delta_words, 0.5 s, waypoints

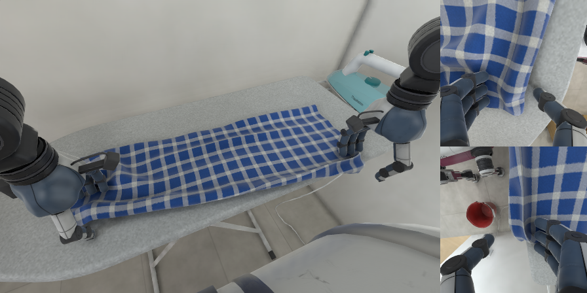R 320 353 272, 4 99 -9, -29 10 95, 64, tips 0 -41 145, 23 41 147, 0 41 147, -23 40 147. L -244 363 160, -1 100 3, 32 3 -95, 71, tips 0 40 145, 23 -47 145, 0 -49 144, -23 -46 146. Camera 1263, 0 75 66, 100 0 0

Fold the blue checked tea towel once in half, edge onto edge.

R left 2 up 21 away 4 open 2t500498500i500501500m500501500r500501500 L right 2 down 1 near 9 tipaway 0 close 3t500505500i500505501m500508502r500501501
